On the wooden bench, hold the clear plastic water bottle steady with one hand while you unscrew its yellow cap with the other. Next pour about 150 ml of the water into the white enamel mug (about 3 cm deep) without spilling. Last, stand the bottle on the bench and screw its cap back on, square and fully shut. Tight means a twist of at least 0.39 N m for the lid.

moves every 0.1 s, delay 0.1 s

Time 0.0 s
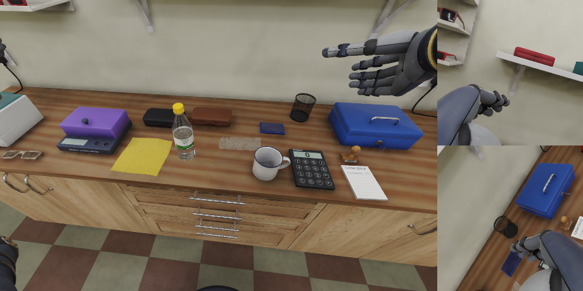C546 R558537336444542572582543539096t515488623i521606624m504606625r487607622l472604602e629542265 L404536328577541549532542415096t515512623i521394624m504394625r487393622l472396602e387605270

hold
Lm500502500
Li498500500m500519499r500511501l500502501
Li496500500m500544485r500542494l502524507
Li495500500m501556462r502564467l506554496
Lm502543456r503553448l507562468
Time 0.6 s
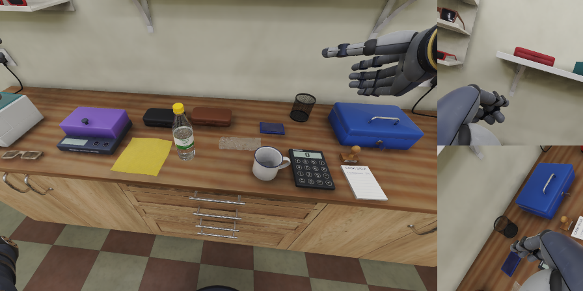C546 R558537335444542572582543539096t515488623i521606624m504606625r487607622l472604602e629542265 L404536328577541549532542415087t515512623i518395624m504426618r487420621l473409608e387605270

Li498500500m502519467r502525453l504539454
Lr501504475l501513464
Lm501501493l501500483
Lm500500496r500500498l501500495
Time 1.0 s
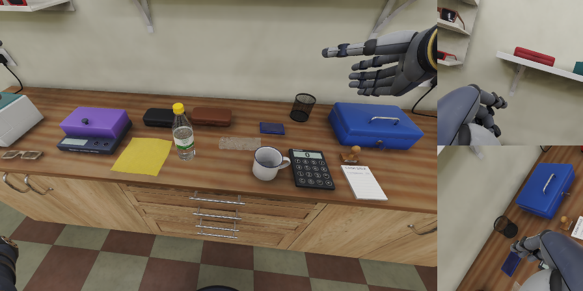C546 R558537335444542572582543539096t515488623i521606624m504606625r487607622l472604602e629542265 L404536328577541549532542415072t515512623i516395624m506456578r490460568l478461564e387605270

R493502503502496500500 L506501505498503500500r500500498
R481504509505490500500 L514502513496508499500l500500498
R469511515508484501500 L523505523494513499500
R460521520510480501500 L531509531492517498500
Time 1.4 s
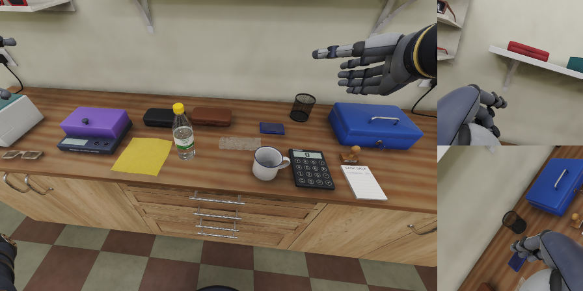C546 R552538338437538568577541549096t515488623i521606624m504606625r487607622l472604602e629543267 L408536332581542541525538411072t515512623i516395624m506456575r490460566l479461560e386604271

R456528522511480501500 L535514535492518498500
R455532522510481501500 L536517535493517498500
R456535521509481501500 L535520533493516498500
R458537520509482501500e488528516 L535522533493516498500e516498524
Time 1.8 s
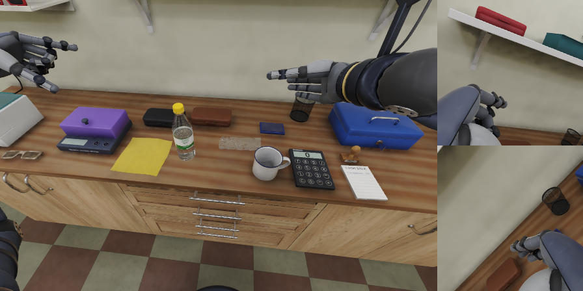C546 R532549346419529551559533574096t515488623i521606624m504606625r487607622l472604602e626553273 L423543345589543513501527404072t515512623i516395624m506456575r490460566l478461560e387600277

R459538519510483501500e486528515 L535524533493515499500e519498526
R460540519509483501500 L535525532493515499500e521498526
R461542519509483501500 L534527531492515498500
R462542518509483501500 L534528530492516498500
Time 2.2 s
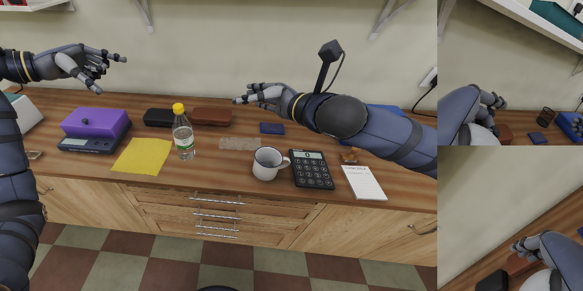C546 R514566354408522532537522590096t515488623i521606624m504606625r487607622l472604602e620565280 L438553358590541487478516404072t515512623i516395624m506456575r490460566l478461560e395599288

R463544517510482501500 L533530529492517499500
R464545517510481501500e474530514 L533532527492518499500
R467543515510480500500e473520516 L530532523492518498500
R472538513510481501500 L525530518492517498500
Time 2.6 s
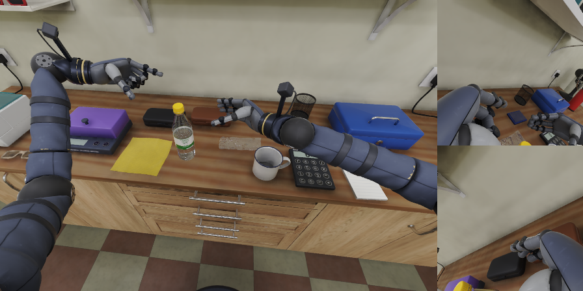C546 R498584360402518508510509599096t515488623i521606624m504606625r487607622l472604602e610578286 L452566369584535458454505412072t515512623i516395624m506456575r490460566l478461560e406596300

R480529509508487501500 L518525510494512499500
R487522505504494500500 L511519503497506500500
R493514501 L506512499
R497506500
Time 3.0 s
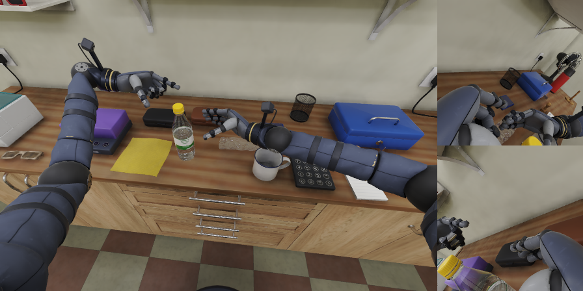C546 R490596363402517493493500600096t515488623i521606624m504606625r487607622l472604602e601577293 L459576372576530443440500420072t515512623i516395624m506456575r490460566l478461560e414592307

hold
hold
R499500500t500501500i500499500m500499500r500499500 Lt500499500i500501500
R491500500t500504501i500495501m500495500r500495500l500497502 L502501500500502500500t500491501i499509501
R482502500i500494501 L506503499500504500500t500489501i499511501
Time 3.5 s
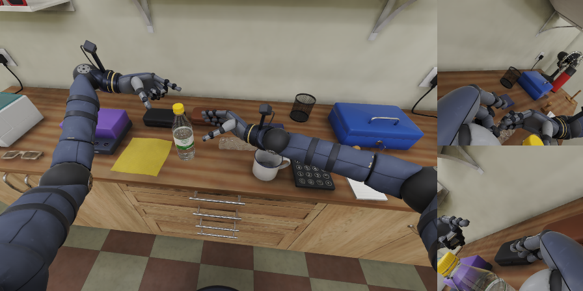C546 R490597363402517493493500600096t515488623i521605624m504606625r487607622l472604602e600579293 L459577372577531444441500419071t515512623i516395624m506456575r490460566l478461560e415593307

R472506501t500505501m500495500r500495500l500497502 L510504498500507500500t500485501i500516501
R465509501t500506501i500497500m500500501l500497501 L511505498500509500500t500487500i500514500
R462513500t500513502i500495501m500498500 L511505497500510500500t500487500i500513500
R464515499t500504500i500496500m500496500r500496500l500498501 L511504496500510500500t500487500i500511500
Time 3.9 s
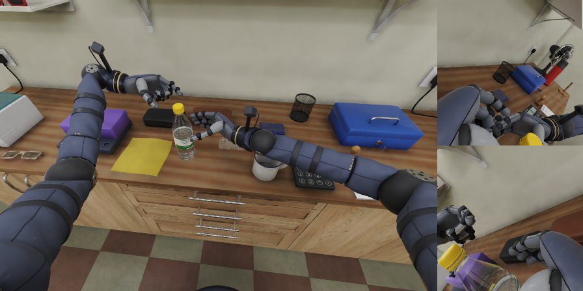C546 R478600363402517493493500600091t515494624i521599625m504601625r488601622l472600604e591585296 L463579371571531437433500425048t515497624i515412625m506456575r490460566l478461560e418590309

R470516499t500503500i500495500m500496500r500495500 L510503495500510500500t500487500i501511500m500500498r500499499l500500499
R475514499t500500499m500495500r500495500l501493504 L510503494500510500500t500498500i500503500m500500499r500499500l501500500
R482512499t500502500i500496500m500495500r500495500l500499500 L509503494501510500500t500498500i500501500
R487508499t500503500i500496500r500495500l500499501 L508502494501510500500t501487498i501515498m500500499r500500499l500499499
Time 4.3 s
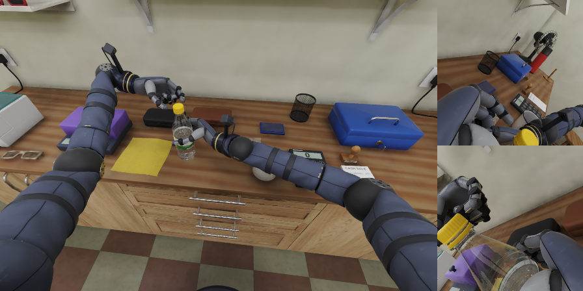C546 R465606363402517493493500600080t515500625i521593626m504597626r488596622l472598606e579594297 L467580368561530427423500436028t515483624i516425625m506456574r490460566l478461559e423586313

R493504499t500503500i500495500m500495500r500495500l500496502e492510497 L507501493500510501500t500499500i499500500m500500501r500501500l500499500e505488506
Ri500496500m500495500r500495500l500486503 L507501493500509501500t500501500i500497500e504489506
Rt500497500i500496500m500495500r500495500l500492502 L506501494500508500500i499491501r500500501l500500501e505490505
Ri500496500m500495500r500495500l501500500 L505500495500507500500e505490504
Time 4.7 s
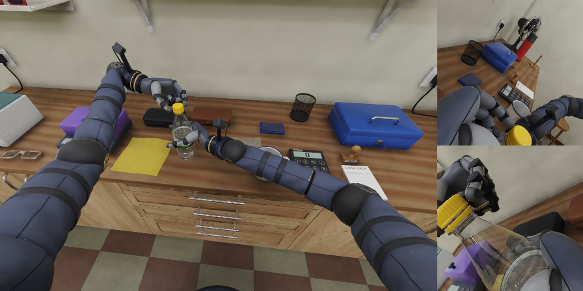C546 R461608363402517493493500600071t515504625i521588625m504591625r488590622l472591608e575597296 L469581365549531419414500448024t515480624i515427625m506456574r490460566l479460559e426581316

R500500500i500496500m500495500r500495500l500506499 L503500496500506500500e502490503
Ri500495500m500495500r500495500 L502500497500504500500e499492502
Rt500498500i500495500m500495500r500495500
Ri500495500m500495500r500495500
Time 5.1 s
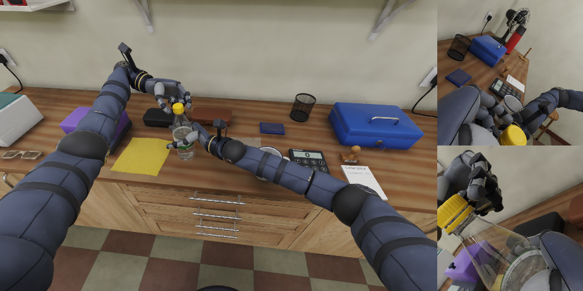C546 R461608363402517493493500600069t515500625i521583625m504585626r488584622l472591608e575598296 L471581363542531415410500456028t515483624i515423626m506456574r490460566l478461560e427577317

Ri500495500m500495500r500495500
Rt500499500i500495500m500495500r500495500
Rt500499500i500501500m500495500r500495500
Ri500502500m500495500r500495500
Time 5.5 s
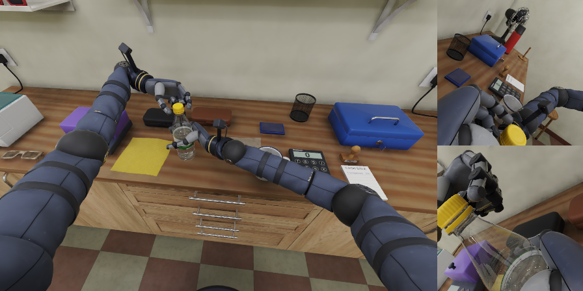C546 R461608363402517494493500600065t515497625i521577626m504579626r488578622l472591608e575598296 L471581363542531414410500456028t515483624i515423626m506456574r490460566l478461560e426577317

Rt500499500m500495500r500495500
Rm500495500r500495500
Rm500495500r500495500
Rm500495500r500495500
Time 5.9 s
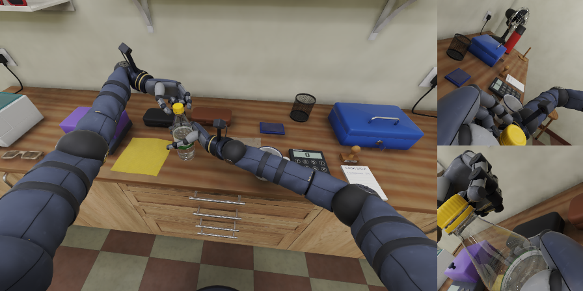C546 R461608363402517493493500600065t515496625i521579625m504573626r488572622l472591608e575598296 L471581363542531415410500456028t515483624i515423626m506456574r490460566l478461560e427577317

Rm500495500r500495500 L500500499t500495500i500505500
Rm500494500r500495500 L502500497
Rm500494500r500495500 L504500495t500495500i500506500
Rm500494500r500495500 L504500494t500496500i500506500
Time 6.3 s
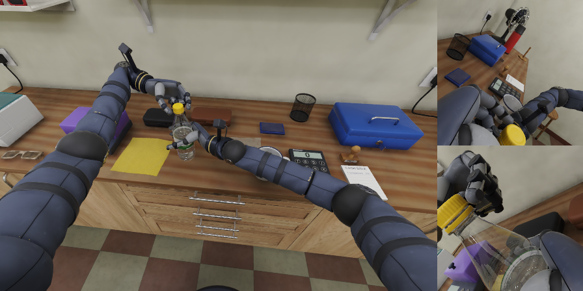C546 R461608363402517494493500600062t515495625i521579625m504566626r488566622l472591608e575598296 L471581363542531415410500456023t515480624i515426626m506456574r490460566l478461560e426578317

Rm500494500r500501500 L502499495t500496500i500506500
Rm500494500 L501499496i500506500
Rm500494500 L502500497t500496500i500506500
Rm500494500 L502500497t500496500i500506500e495501499
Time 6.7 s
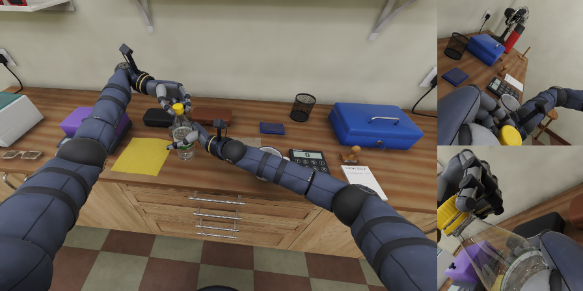C546 R461608363402517494493500600059t515495624i521579625m504559626r488565622l472591608e575598295 L472581361542531415410500456016t515475624i515433626m506456574r490460566l478461560e425582315

Rm500499499r500499500l500499501 L502500497t499499500i500506500e493500499
Rt501509502i500496500m500499499l500497501 L502500497t500501500i501506500
Rt501511502 Li501506500
Rt501508501r500499499 Lt501490498i502509497m500500501
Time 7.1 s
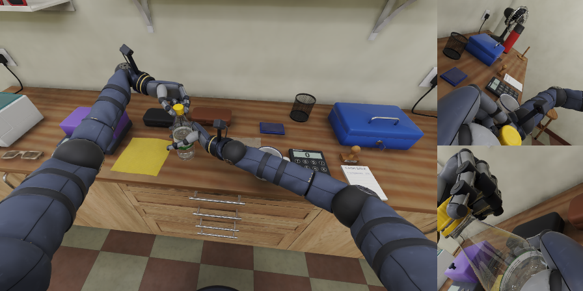C546 R462608363402517494494500600057t514495624i521579626m504556625r488565622l472591609e575598295 L473581360542531415410500456012t515475625i515439626m506456573r490460566l478461560e423582315

Rt501506501m500498499r500497499 Lt503471490i505527487m500500499r500500497l501500498
Ri500498499m500497498l500499500 Lt505456479i508540474m500500497
Rt500505500 Lt506453474i509542470m500500497r500500497l501500497
Rt500506501i500498500m500497499l500498500 Lt505456477i508536476m500500498r500500497l501500497
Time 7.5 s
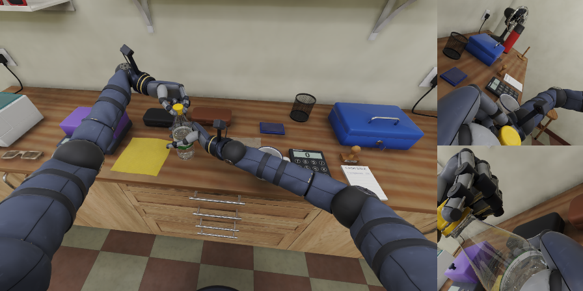C546 R461608363402517494494499600049t515501625i521575625m504556625r488564621l472589609e575598295 L473581360542531414410500456006t516472624i517446624m506456570r490460564l479460558e423582314

Rt499507500i500497500m500496499 L501499499500494500500t503464484i505527484m500499498r500500497
Rt499507500i500495500m500495499r500497499 L500499500500487500500t502468486i505525486m500500498r500500497l500500498
Rt499508500i500495499m500494498l500499500 L499499500501484500500t503466484i505527484r500500497l500500498
Rt499509500i500494499m500492498r500496499 L499499500501482500500t503467485m500501499l500500498
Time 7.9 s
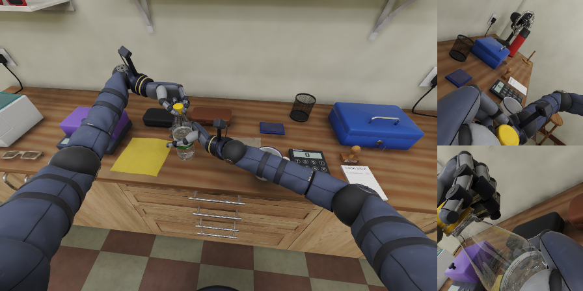C546 R461608363402517493493500600042t515506626i521572625m504555625r488564621l472587609e575597296 L473582360549531418414500449004t516469623i517447623m506453565r490460561l479460555e419586311

Rt499511499i500494499m501490498l500499500 L500499500500481500500t503469487i505526486m500501499r500499497l500499498
Rt499512499i500494499m501490497r500497499l500499500 L501499500500480500500l500499498
Rt500511499m501489496r501496499l500499500 L500499500500479499500
Rt499511499l500499500 L500499501500477499500t504467485i505527484m500502500r499499499l500499498
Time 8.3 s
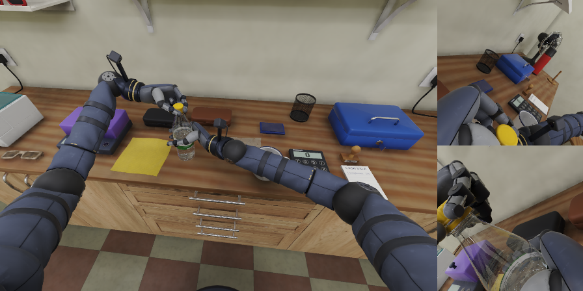C546 R462608363402517493492500600032t515512625i521566624m504552626r488561621l473585609e575596296 L474581360568531434431500428004t515469623i517447623m506452564r490459558l479459553e410595302

L500500501500474500500t505462481i506530481
Rt499512499i500497499m500490495l500499500 L500500501500471500500t506458478i507533478r500499499
Rt499512499i500496499r500497500l500499500 L499500501500468500500t507455475i507531478r500499499
Rt500513499m501490495l500498500 L499500501500466500500t507456476
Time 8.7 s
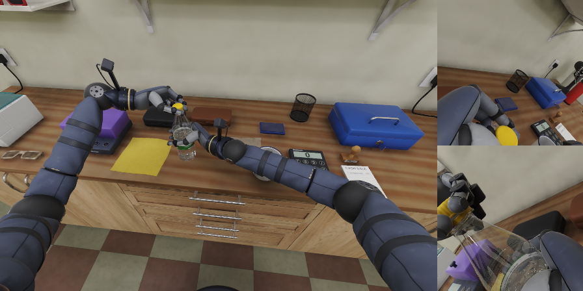C546 R461608363402517492492500600027t514515624i521564623m504550625r488559620l473584609e576596297 L475581362587532463461500408003t516470623i518451622m506452563r490459557l478459551e400603290

Rt502513499i500495499m502489495r500500501 L500500500500467499500r500498499
Rt502513499r500499500 L501500500500469499500e481499477
Rt502514499i500496499m502489495r500498499l500498500 L501500500500471500500
Rt502515499 L501500500501471500500
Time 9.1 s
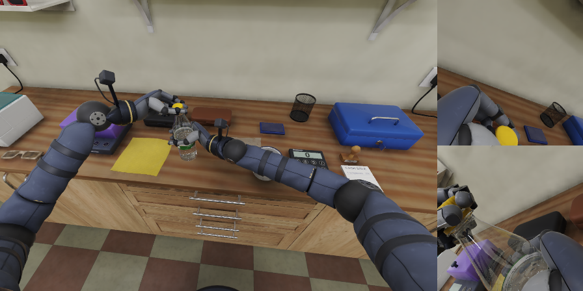C546 R462608363402517492491499600023t514517624i521561623m502549624r488558621l473582609e576595297 L475581364595532505505499400003t516469623i518451622m506452563r490457556l478459551e390603278

Rt501516498i500497499m503489494 L501500500500470499500
Rt501518498i500496499m502488494r500499500l500498500 L501500501500468499500i507530479m500502500
L501500501500465500500
Rt501519497l500498500 L501500500499464500500
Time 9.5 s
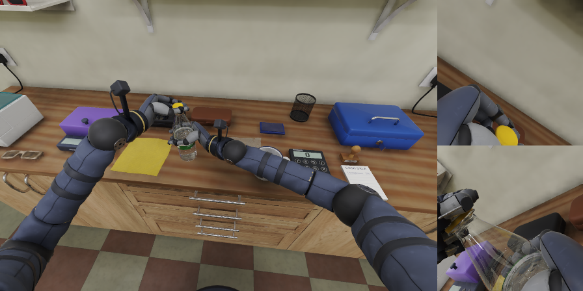C546 R462608363402517493493499600021t514518623i521560622m502549624r488556620l473580609e575598295 L474581366584531544546501411002t518469623i518451622m506453562r490457556l478459551e401615274

Rt501520497i499495499m502488494r500498500l500498500 L500500500499463499500
Rt501521496m501487493r500497499l500498500 L500500500499463499500t504456475i507529480e563513514
L501500500499464500500e552501521
Rt501522496i500494499r500496499l500498500 L502500500499464500500e544493525
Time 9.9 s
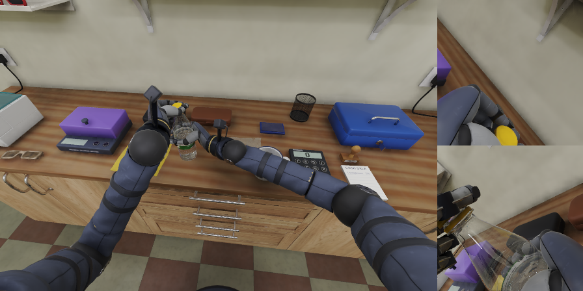C546 R462608363402517494493499600019t515520623i520560622m504549624r488556621l473578609e575598295 L472581367551531580584500446002t518469623i518451622m506453561r490457556l478459551e427625278

L502500500499464500500
Rt500523496i500493498l500498500 L502500499500468500500
Rt500525495r501495498l500498500 L503499499500473500500e535488517
L502499499499479500500
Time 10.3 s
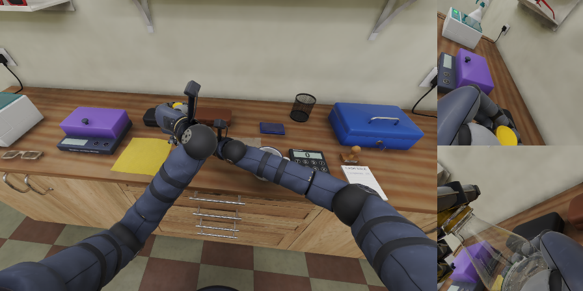C546 R462608363402517493493500600018t515520623i521559622m505548623r487556621l473576609e575597296 L470581367507530595600500493002t517469623i518451622m506453561r490457556l478459551e445623286

Rt501527494i500493498m500487493r501494498l500497500 L502499500499484499500
L502500500500491499500
Rt501528493m500486493r500495498l500497500 Li506528481
Rt502530493i499492498r500494497
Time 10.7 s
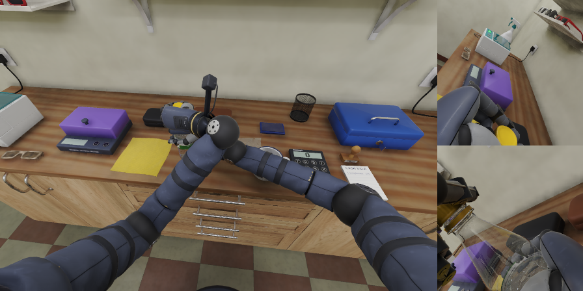C546 R462608363402517493493500600017t515521623i521558622m504548623r488556621l473573609e575597295 L469581367485531594599500516002t517469623i517451622m506453561r490457556l478459551e453619290

hold
Lt503463482i505523486
L502499499t501485495i502510495m500500501
L502499498t500501500i500499500
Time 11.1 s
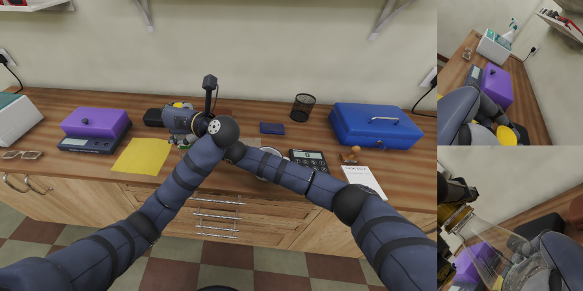C546 R462608363402517493493499600017t515521623i520558622m505548624r487555620l472572609e575598296 L469581367484531594599500517002t517469623i518451622m506453561r490457556l478459551e453619290

Rt501530492r501495498l501498500 L503499496t500502500i499499500
L503498494t500502500i498498500e507502496
L504498492t500503500i499499500e508503495
L504499492t499511501i499485501m500502503r500501502l500501501
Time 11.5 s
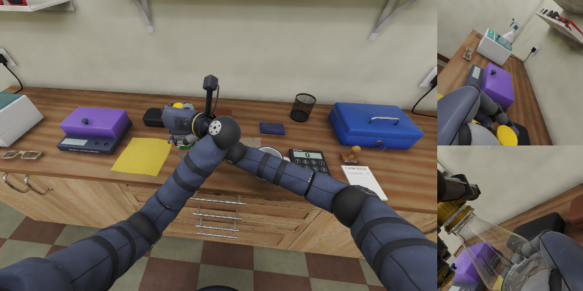C546 R462608363402517494493499600017t515521623i520558622m505548624r488555620l473572609e575598295 L470581366484530594599499517008t517472623i517446623m506453562r490457556l478459551e454619290

L503499492t499513501i499478501m500503507r500502506l500502505
L503499492t499509501i500476500m500504507r500502504l500501504e497498503
L503500493t499503501i499485500m500500505r500502507l500500505e496498504
L501500496i500498500m500500505l501501504e498500501
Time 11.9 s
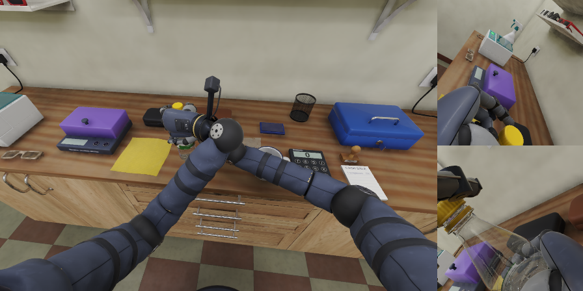C546 R461608363402517494493499600016t515521623i520558622m505548624r488555620l473571609e575598295 L471580363484530594599499517028t516484624i515425625m506456568r490458560l478460554e455620289

L499500498499506501500m500500504r500501505l501501504e496506492
L497500499499515500500t500499500i500504501
L495501499500524500500m500500502
Ri500494498m501487493r501494497 L493501500500531500500l500500501
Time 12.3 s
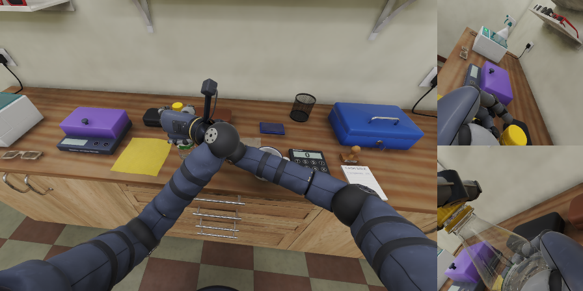C546 R461608363402517493493500600016t515521623i520558622m505548624r488555620l473571609e575598295 L471580362494531595600500506029t515484625i515422625m506457573r490460565l479461559e452622287

L492500502500537500500e444510480
L493499502500540500500e433503480
L494499502500540500500e429494480
L495499503500539500500e428485481
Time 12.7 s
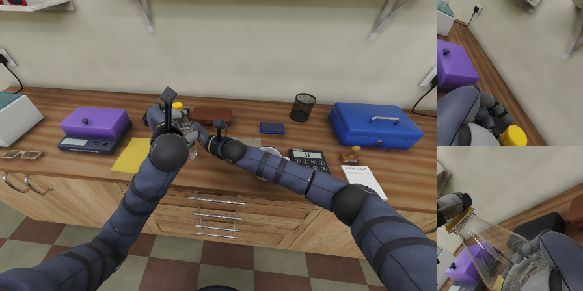C546 R461608363402517493493499600016t515522623i520558622m504548624r488554619l473571609e575598296 L470580362542532585590500456028t515483625i515423626m506456574r490460566l479461560e429626278

L496500504500538500500e428475484
L496500504500536500500e432466488
L496499505500534500500e433452493
L496498505500531499500e438441499
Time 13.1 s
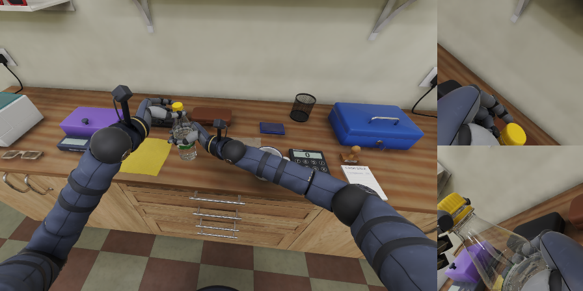C546 R461608363402517493493499600016t515522623i520558622m504548623r488554619l473571609e575598296 L470581362580532550553500415028t515483625i515423626m506456574r490460566l479461560e400616272

L496499505500527499500e451441503
Rt500529492i500495499m502488494r500496498l500498500 L496500505500523499500e469451507
L496500506499520500500e486468511
L496500507499521500500e502489515
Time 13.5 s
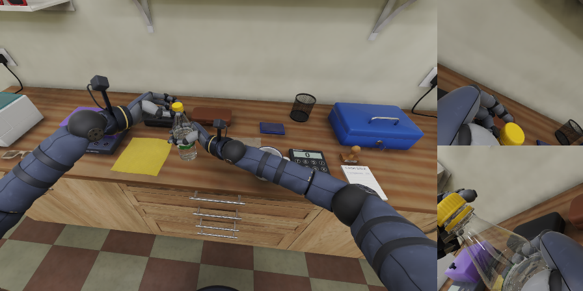C546 R461608363402517493493499600016t515522623i520558622m504548624r488554619l473571609e575598296 L470580362594531513514500401028t515483625i515423626m506456574r490460566l479461560e380594273

L498500508500527500500
L501499507500532500500
L503498506501535500500
L504499505501537499500
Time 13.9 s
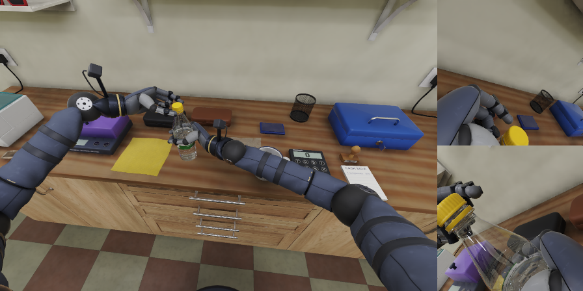C546 R461608363402517493493499600016t515522623i520559622m503548624r488554619l472570609e575598296 L469581364592531477476499403028t515483625i515423626m506456574r490460566l479461560e386593283

L505499505500538500500
L505499504500536500500
L504500503500532500500
L503501502500525501500
